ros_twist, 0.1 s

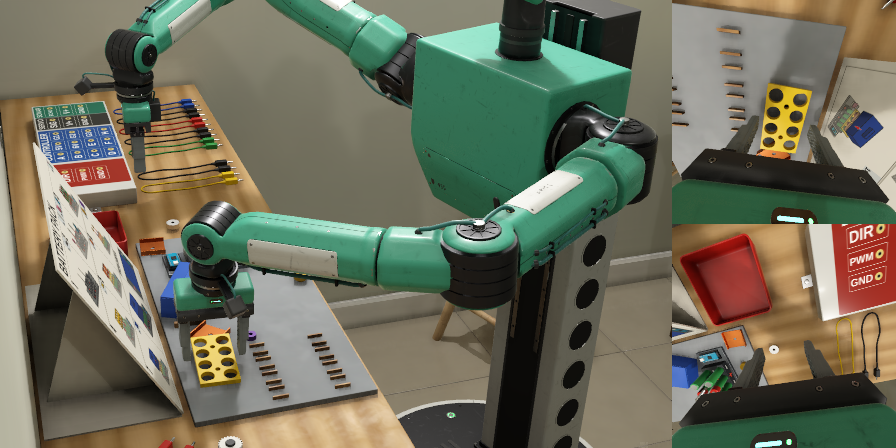R 548 -466 985, 0 0 -100, -38 -92 0, 58. L 675 29 891, -3 -9 -100, 93 -37 0, 72. Camera 1294 1138 1767, -53 -71 -46, -81 59 3

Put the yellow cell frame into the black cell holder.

right_twist: {linear: {x: 0.000, y: 0.000, z: 0.000}, angular: {x: 0.00, y: 0.00, z: 0.00}}
right_gripper: {position: 0.058}
left_twist: {linear: {x: 0.002, y: -0.003, z: -0.034}, angular: {x: 0.00, y: 0.00, z: 0.00}}
left_gripper: {position: 0.072}
